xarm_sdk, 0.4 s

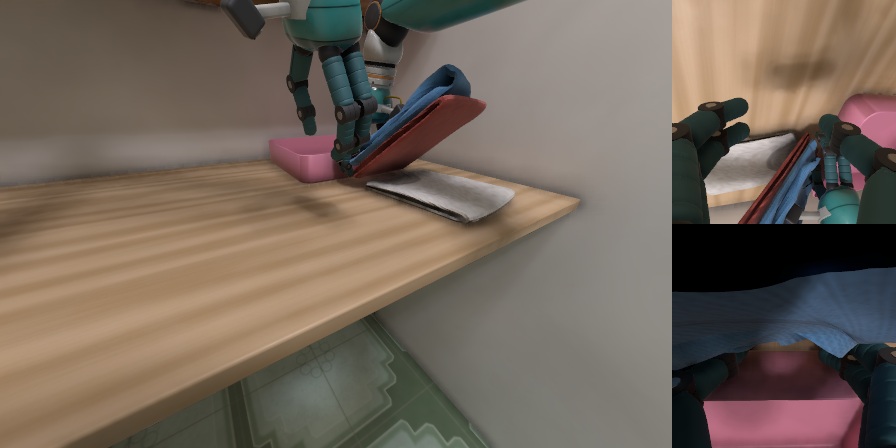R 685 -35 834, 13 11 -99, -59 81 1, 59, tips 0 -38 146, 12 38 147, -12 37 147. L 494 26 918, 32 -2 -95, 74 63 24, 59, tips 0 38 146, 12 -37 147, -12 -37 147. Base. Head 2 28. Camera 189 3 953, 88 3 -47, 3 -100 0
right.set_servo_cartesian([684.8, -35.0, 834.2, 179.2, 9.9, -144.3])
right.set_gripper_position(397)
right.move_thumb(0.0, -38.5, 145.8)
right.move_index(11.5, 37.6, 146.5)
right.move_middle(-11.5, 37.4, 146.5)
left.set_servo_cartesian([493.6, 25.9, 918.3, 165.8, 12.7, 127.3])
left.set_gripper_position(396)
left.move_thumb(0.0, 38.4, 145.6)
left.move_index(11.5, -37.4, 146.6)
left.move_middle(-11.5, -37.3, 146.5)
base.move(0.0, 0.0, 0.0)
head.move(2.0, 28.0)

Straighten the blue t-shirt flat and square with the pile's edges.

right.set_servo_cartesian([683.0, -36.5, 837.3, 179.2, 9.8, -144.9])
right.move_thumb(0.0, -39.3, 145.5)
right.move_index(11.5, 37.3, 146.7)
right.move_middle(-11.5, 37.7, 146.5)
left.set_servo_cartesian([493.7, 25.8, 918.4, 165.8, 12.6, 127.3])
left.set_gripper_position(400)
left.move_thumb(0.0, 39.2, 145.6)
left.move_index(11.5, -37.3, 146.6)
left.move_middle(-11.5, -38.2, 146.5)
head.move(1.9, 28.0)
